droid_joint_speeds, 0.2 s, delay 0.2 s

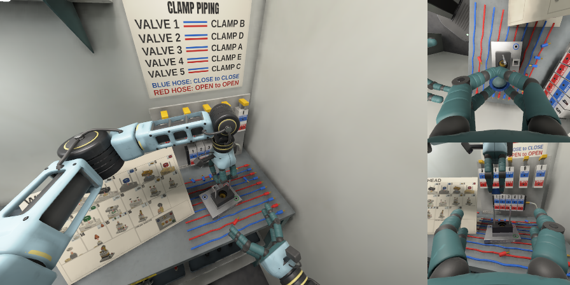R joints -38 37 -22 134 11 10 91, 358 -68 1011, 76 64 7, 64 -77 0, 112, tips 19 -66 131, 19 66 131, -19 66 131, -19 -66 131. L joints 88 22 -82 92 -92 97 110, 469 36 1061, 0 0 -100, 76 64 0, 0, tips 20 1 126, 19 -8 127, -19 -13 129, -19 16 130. Torso joints 761. Base. Camera 141 8 1473, 77 13 -62, 16 -99 0

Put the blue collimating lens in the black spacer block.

[0.00, 0.02, 0.02, -0.01, 0.02, 0.02, 0.02, 0.00, 0.000, 0.000, 0.000, 0.000, 0.000, 0.000, 0.000, 0.000, 0.000, 0.000, 0.000, 0.000, 0.00, -0.04, -0.01, -0.04, 0.00, 0.00, 0.00, 1.00, 0.000, 0.000, 0.000, 0.000, 0.000, 0.000, 0.000, 0.000, 0.000, 0.000, 0.000, 0.000, 0.000, 0.002, -0.001, 0.00]
